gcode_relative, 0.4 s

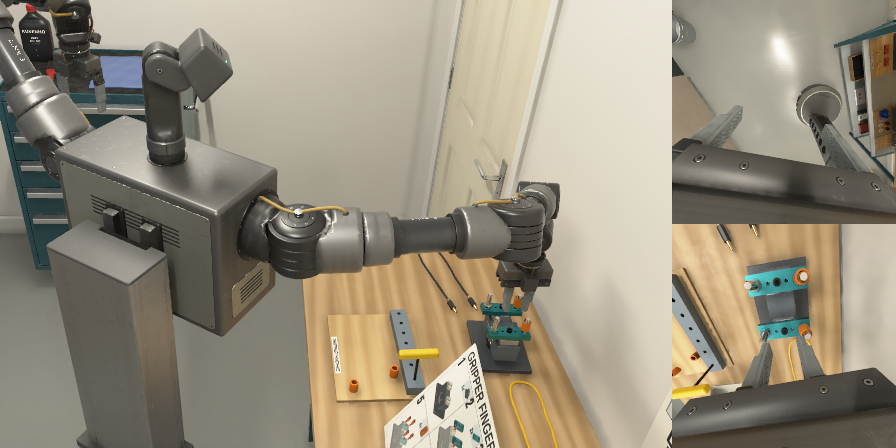R 527 -574 177, 0 -1 -100, 56 -83 1, 34. L 346 530 445, 0 0 -100, 0 -100 0, 110. Base. Camera -740 -729 1201, 74 37 -57, 48 -87 6

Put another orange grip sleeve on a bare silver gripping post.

T1 G91 G1 X-49.6 Y87.0 Z-3.5
